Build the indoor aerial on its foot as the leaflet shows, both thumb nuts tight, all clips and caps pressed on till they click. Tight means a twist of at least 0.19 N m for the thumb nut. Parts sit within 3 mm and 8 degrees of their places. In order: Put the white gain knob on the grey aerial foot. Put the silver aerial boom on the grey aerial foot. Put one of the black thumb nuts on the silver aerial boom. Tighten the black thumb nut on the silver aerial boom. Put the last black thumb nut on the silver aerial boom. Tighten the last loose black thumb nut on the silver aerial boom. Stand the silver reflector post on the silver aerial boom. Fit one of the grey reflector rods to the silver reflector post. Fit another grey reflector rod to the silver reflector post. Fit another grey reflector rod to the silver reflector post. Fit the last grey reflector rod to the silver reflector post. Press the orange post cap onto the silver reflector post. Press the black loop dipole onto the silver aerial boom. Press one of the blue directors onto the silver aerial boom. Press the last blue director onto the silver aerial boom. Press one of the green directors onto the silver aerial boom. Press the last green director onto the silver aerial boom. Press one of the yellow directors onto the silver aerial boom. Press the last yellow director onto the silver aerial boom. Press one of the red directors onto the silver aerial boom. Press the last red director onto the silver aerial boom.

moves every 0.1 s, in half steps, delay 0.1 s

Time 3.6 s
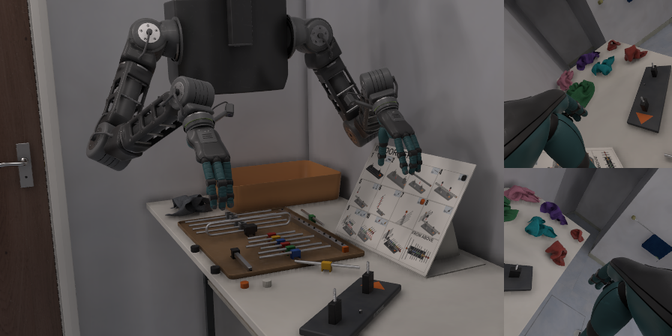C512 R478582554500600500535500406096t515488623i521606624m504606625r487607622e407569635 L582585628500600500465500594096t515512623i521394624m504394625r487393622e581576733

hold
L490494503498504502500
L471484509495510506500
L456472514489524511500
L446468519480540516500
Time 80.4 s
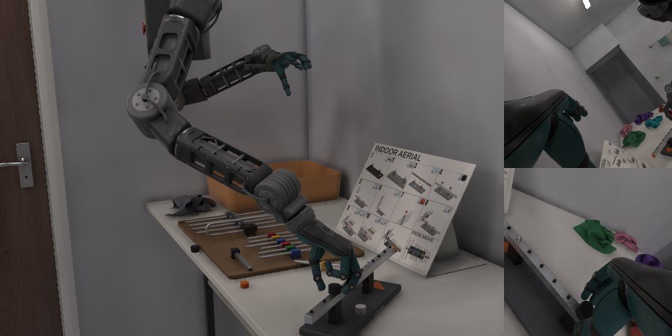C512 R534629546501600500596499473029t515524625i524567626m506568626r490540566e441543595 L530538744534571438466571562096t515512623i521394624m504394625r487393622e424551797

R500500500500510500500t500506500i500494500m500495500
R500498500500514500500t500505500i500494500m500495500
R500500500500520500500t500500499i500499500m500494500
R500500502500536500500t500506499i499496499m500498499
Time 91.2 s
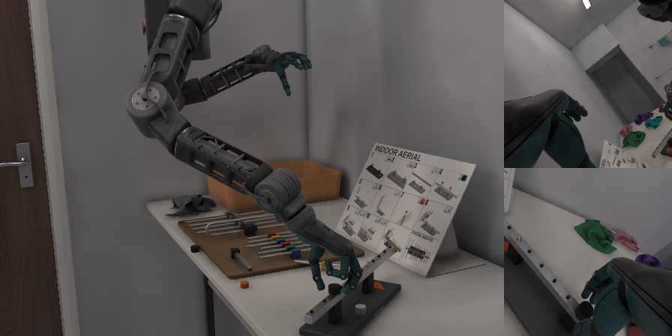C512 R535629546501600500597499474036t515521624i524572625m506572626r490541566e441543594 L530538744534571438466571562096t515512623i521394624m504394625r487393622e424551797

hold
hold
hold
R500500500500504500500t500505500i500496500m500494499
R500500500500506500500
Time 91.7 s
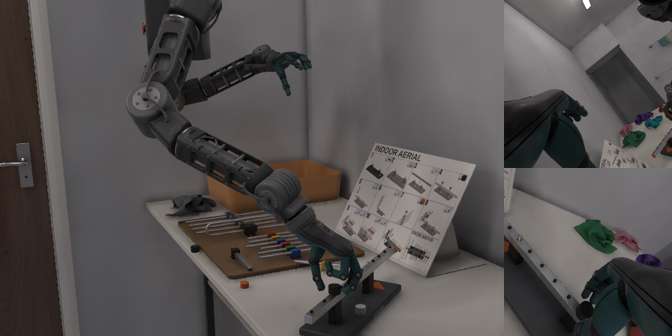C512 R534629546501600500596499473033t515523624i524571625m506571625r490541566e441543594 L530538744534571438466571562096t515512623i521394624m504394625r487393622e424551797

R500500502500508498500t500505500i500496500m500495500
R500498500500510498500t500504500i500496500m500496500
R500498500498516500500t500504500i500496500m500496500
R502500500500524500500t500504500i500496500m500495500
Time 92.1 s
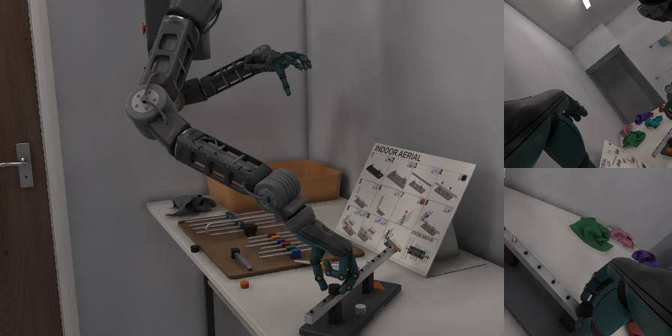C512 R534629546501600500594498465021t515529624i524565625m506565625r490541566e441545597 L530538744534571438466571562096t515512623i521394624m504394625r487393622e424551797

R502502502500542500500t500504500i500496500m500495500
R502500500500562500500t500499500i500496500m500501500
R502500500498578500500t501505499i499499500m500498499
R502500500498586500500t502511497i499497499m500495498r500500498
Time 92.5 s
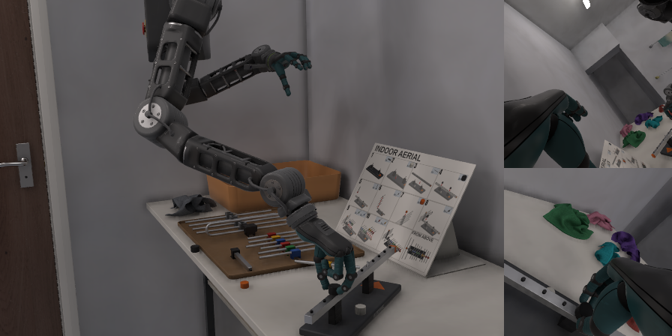C512 R535629546501600500567499425020t514528625i524563626m506563625r490541566e446555614 L530538744534571438466571562096t515512623i521394624m504394625r487393622e424551797

R502500500498594500500t503518495i499495498m500492497r500500497
R504500498498600500500i499494498e623528602
R504498498498604502500t502517495i499493498m500492497r500500497
R504498496498606502500r500500497
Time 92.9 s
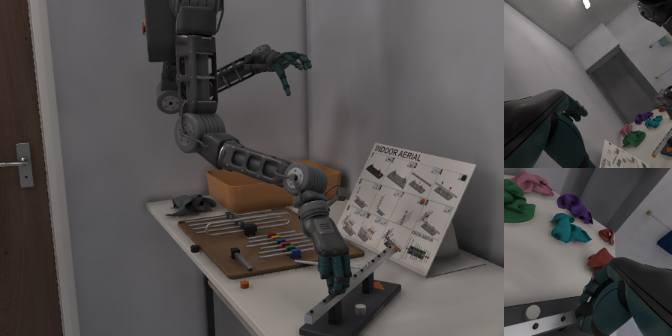C512 R535629546501600500510500401017t514530624i524562625m506562625r490541562e470562636 L530538745535571438466571562096t515512623i521394624m504394625r487393622e424551797

R504498496498608500500e621482511
R504498496498606500500t503517495r500500497
R502500496498606502500
R502500496498606502500t504517495r500501497
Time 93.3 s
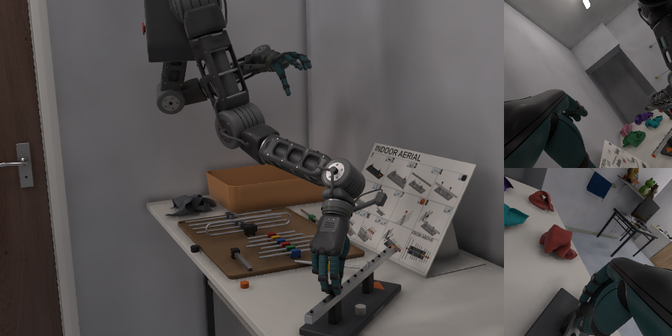C512 R535629547500600499431499428017t514530624i524561625m507562625r490541558e494557634 L530538745535571438466571562096t515512623i521394624m504394625r487393622e424551797

R501500494498606500500
R501500494500606500500
R501498494500580500500r499501499
R501498494500540500500 L500500498
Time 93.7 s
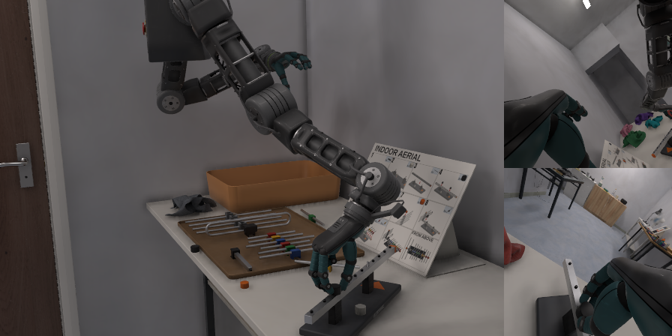C512 R535629547499600499401498483017t513530624i524561625m507563626r490542556e509545618 L530538744535571438466571562096t515512623i521394624m504394625r487393622e424551797

hold
hold
Rt505516495i499494498m499492497r500501500
R500498496500496500500t502508498i499497499m500496498
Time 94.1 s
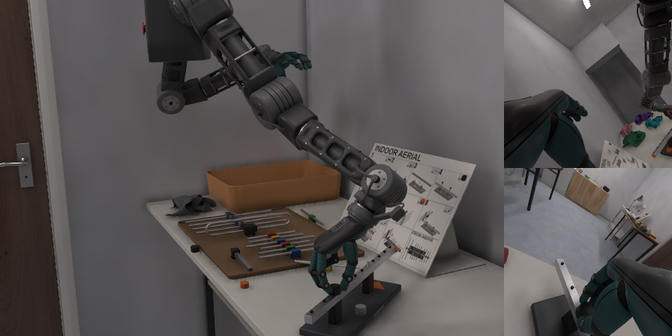C512 R536629547498600500401498485017t514530624i524562625m506563626r489543556e510544616 L530537744534571438466571562096t515512623i521394624m504394625r487393622e424551797

R500496496500492500500t500499500i500501500m501500500r500499500
R500494496500478500500t499497500i500502500m500502500r500499500
R500492496500462500500t499496500i500504500m500504500
R500500500500448500500t500492500i500508500m500509500r500499503
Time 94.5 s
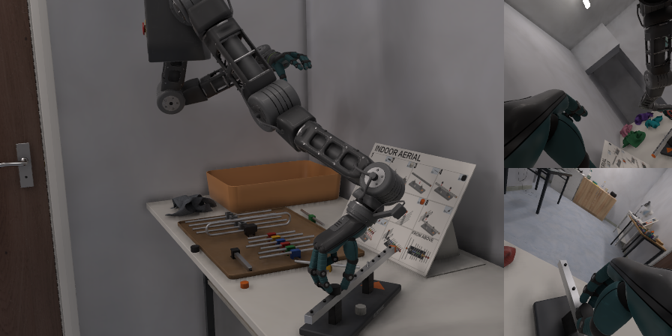C512 R536628546499600499405499470023t513527624i524564625m506566626r489542556e508547621 L530538744534571438466571562096t515512623i521394624m504394625r487393622e424551797

R500508502502446500500t501494500i500507500m500508499r500499505
R500508502500464500500m500504500r500499505
R502502498500486500500t501500500i500502500r500499506
Rm500499500
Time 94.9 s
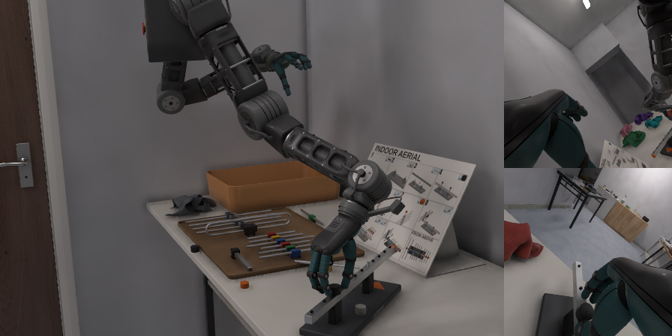C512 R535629546499600499416499446036t514521624i524571625m507573626r490541562e502552627 L530538744534571438466571562096t515512623i521394624m504394625r487393622e424551797

R500498500500500500500r501500503
R498500502
Rr500500501
Rt501505500i500495500m500495500
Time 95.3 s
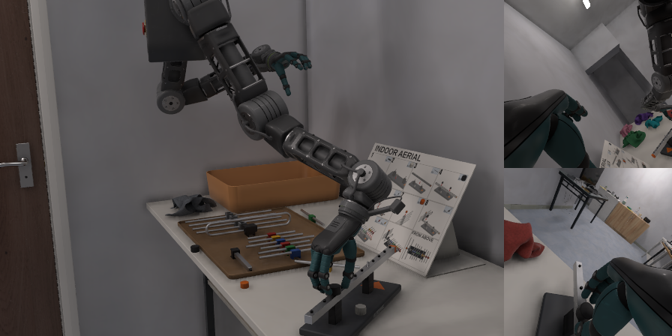C512 R535629546499600499416499446035t514522624i524572625m507572625r490540565e502552628 L530538744534571438466571562096t515512623i521394624m504394625r487393622e424551797

R500500498500502500500
R500500500500506500500t500505500i500495500m500495500
R500500500500508500500t500504500i500495500m500495500
R500500500500510500500t500504500i500495500m500495500
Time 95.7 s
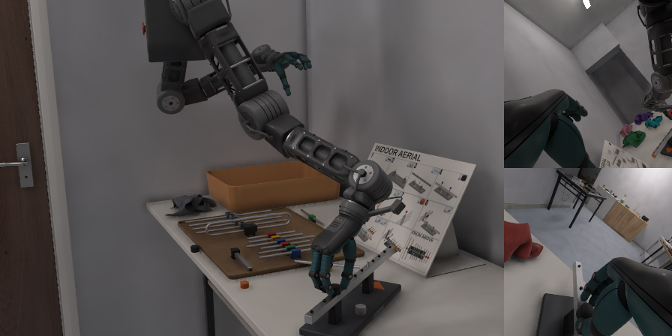C512 R535629546499600499414499450022t515528624i524564625m507565625r490540566e503551627 L530537744534571438466571562096t515512623i521394624m504394625r487393622e424551797

R500500502500516500500t500504500i500495500m500495500
R500500500500524500500t500499500i500495500m500500499
R498502498500544500500i500497500m500500499
R498502500500558498500t501507498i499498499m499495498
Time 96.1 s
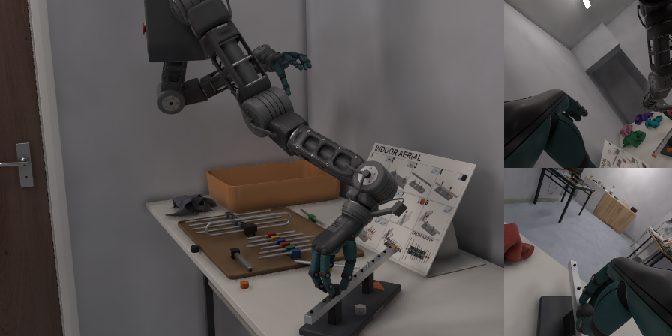C512 R535629546499600500404499472020t515527625i524560626m507564625r490540566e507548621 L530537744534571438466571562096t515512623i521394624m504394625r487393622e424551797

R500498500500542500500t502515496i499497498m499493498r500500497
R500498502500516500500
Ri499496499m500493498r500500497
Rt501512497r500500497
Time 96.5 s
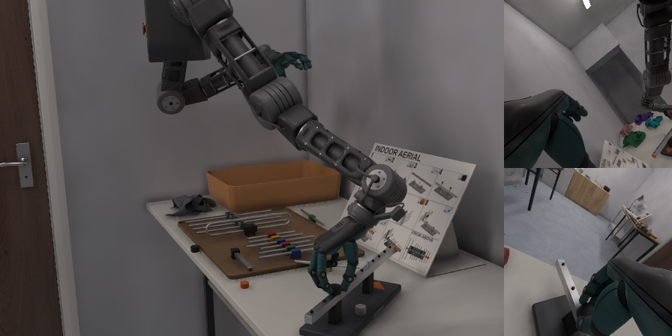C512 R535629546499600499401499485018t516530624i524561625m506564625r490540563e510544616 L530538744534571438466571562096t515512623i521394624m504394625r487393622e424552797

Rt500510498i499496499m500494498r500500498
R500498500500498500500t500503499i500499499m500498499r500500501
R500496500500492500500t500499500i500501500m500501500
R500494500500478500500t500497500i500504500m500504500
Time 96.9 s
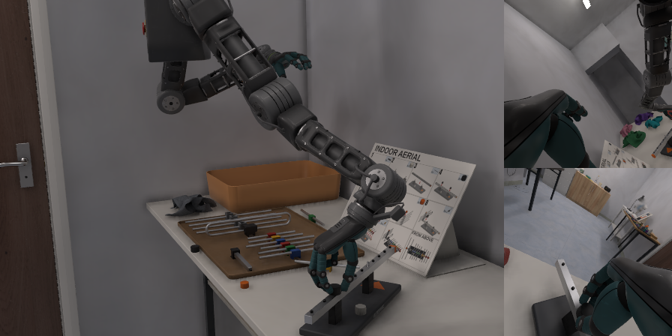C512 R535628546499600500402499480021t516528625i524562625m506565626r490540562e509544617 L530537744534571438466571562096t515512623i521394624m504394625r487393622e424551797

R500494500500462500500t500496500i500505500m500505500
R502500502500448500500t500493500i500509500m500507500r500500502
R500508502500446502500t500495500
R500506502500464502500t500498500r500500502
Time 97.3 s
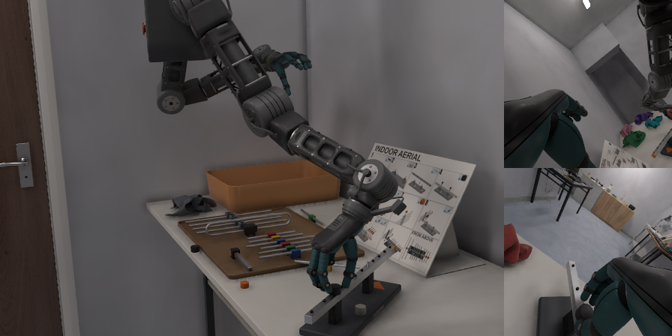C512 R535629546499600499415498448035t515522624i524571625m506572626r490540564e503551626 L530538744534571438466571562096t515512623i521394624m504394625r487393622e424551797

R500502500500486500500i500502500r500500502
hold
hold
R500500498500502500500t500506500i500496500m500494500
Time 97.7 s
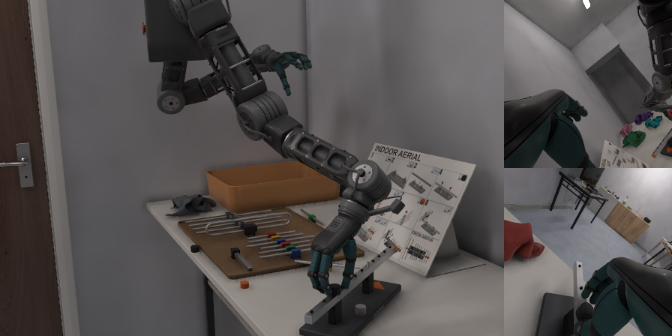C512 R535629546499600499416499446035t515522625i524572625m506572626r490540566e502552628 L530538744534571438466571562096t515512623i521394624m504394625r487393622e424551797

R500500498500506500500
R500500498500508500500t500505500i500496500m500494500
R500500500500510500500t500505500i500496500m500494500
R500500500500516500500i500496500m500494500
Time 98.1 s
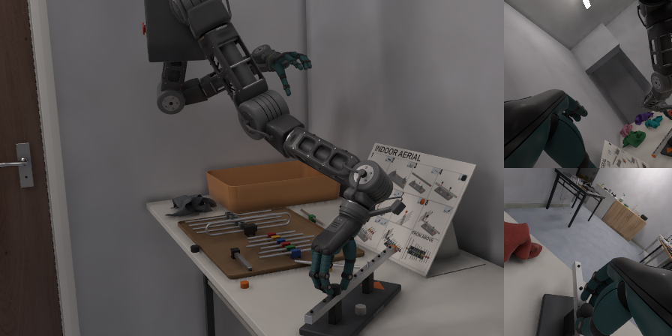C512 R535629546499600499413499452022t516528625i524566625m506564626r490540566e503551626 L530538744534571438466571562096t515512623i521394624m504394625r487393622e424551797

R500500500500524500500t499499499i500496500m500494499
R498500498500544500500t499499499i500496500m500499499
R498502500500558500500i500496500
R502498498500542500500i500495500
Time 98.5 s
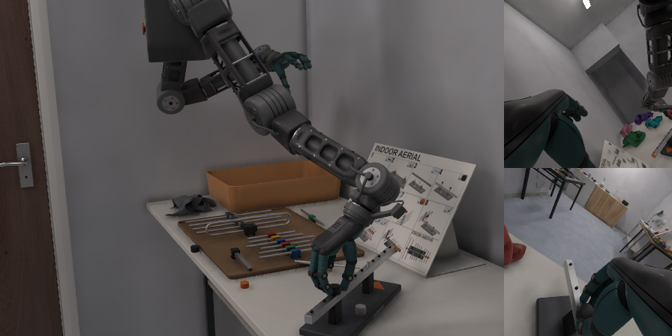C512 R535629546499600500403499477021t514527624i524561625m506564626r490540566e508545618 L530538744534571438466571562096t515512623i521394624m504394625r487393622e424551797

R500498500500516500500t501500500i500495500
Ri500495500
Rt501503500i499499500m500497499
Rt500505499i499499499m500497499r500500499
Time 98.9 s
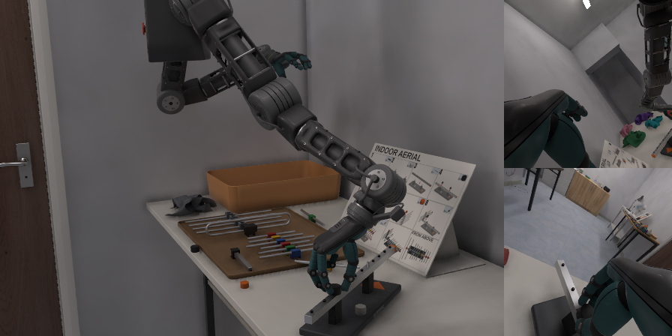C512 R535629546499600500401499484019t515527624i524559626m506564626r490540566e509544615 L530538744534571438466571562096t515512623i521394624m504394625r487393622e424551797

R502500502500498500500t500502500m500499500r500500499
R502498502500492500500t500498500i501501500m500502500r500500501
R502494502500478500500t500495500i500503500m500504500r500500501
R502494502500462500500t500494500i500505500m500505500
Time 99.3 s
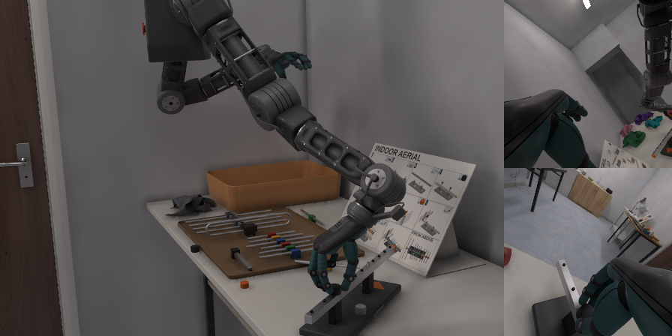C512 R536628546499600500404499474025t515524624i524562626m507567626r490540566e508546618 L530538744534571438466571562096t515512623i521394624m504394625r487393622e424551797

R500500502500448500500i500513499m500507500
R500506500500444500500t500499500i500512499e467532551
R500506500500464500500i499507500m500502499
R502502500500486500500i499501500
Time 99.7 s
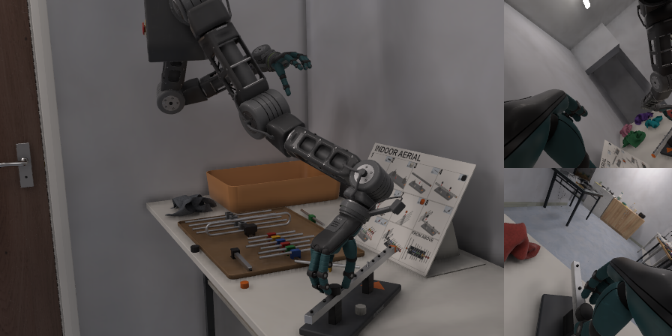C512 R535629546499600500416499446036t515522624i524573625m507572626r490540566e503552628 L530537744534571438466571562096t515512623i521394624m504394625r487393622e424551797

Ri500498500
hold
R498500500500496500500
R500498500500470500500
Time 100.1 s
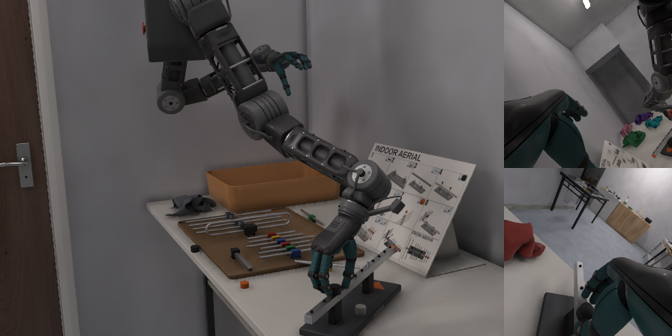C512 R536629546499600500418499442035t515522624i524572625m506572625r490540566e502552628 L530538744534571438466571562096t515512623i521394624m504394625r487393622e424551797

R500496500500438502500
R498496504500412502500
R498494502500398500500
R498494500500394500500e380532517
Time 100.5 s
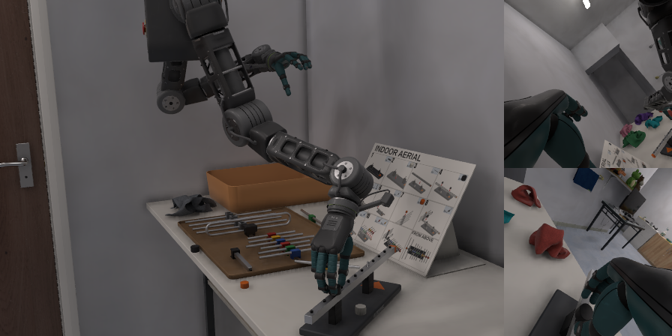C512 R535628546499600499460499408035t515522624i524572625m507572625r490540566e487559638 L530537744534571438466571562096t515512623i521394624m504394625r487393622e424551797

R500498500500396500500e365524481
R500500500500396500500
R500500500502396498500e370494432
R498500502502400498500
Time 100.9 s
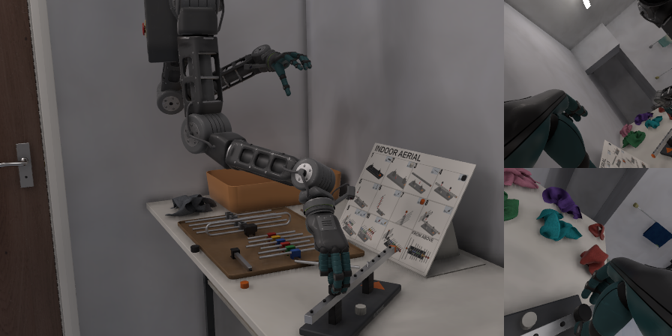C512 R535628546500600499534499406035t515522624i524572625m507572625r490540566e460561630 L530537745534571438466571562096t515512623i521394624m504394625r487393622e424552797

R496500500502404500500
R498502500502410500500
R498504498502420498500e443438382
R498506498504428498500
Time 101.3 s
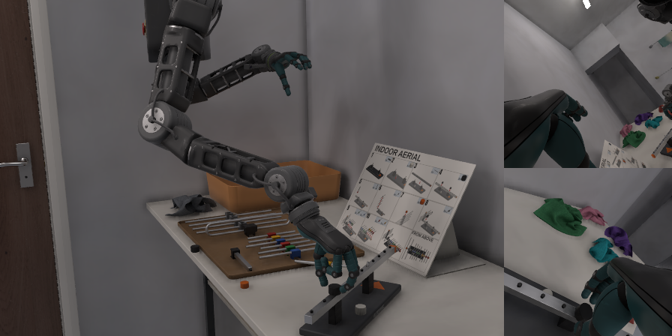C512 R535628546500600498584499446035t515522624i524572625m507572625r490540566e442551607 L530538744534571438466571562096t515512623i521394624m504394625r487393622e424552797

R498508500504436498500e489436403
R496504496502460500500e500458440
hold
R500500500
